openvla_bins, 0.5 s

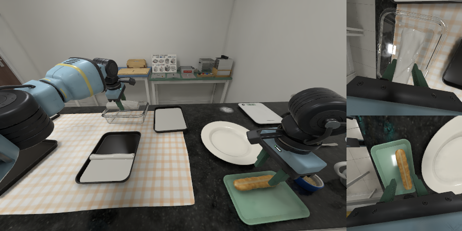R 267 162 332, 0 82 57, -12 -57 81, 44. L -269 -57 621, 1 63 78, -2 78 -63, 40. Base. Head 0 35. Camera 405, 0 -82 -57

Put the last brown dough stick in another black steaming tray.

129 131 131 128 129 129 101 128 132 131 128 128 128 88 128 128 128 128 128
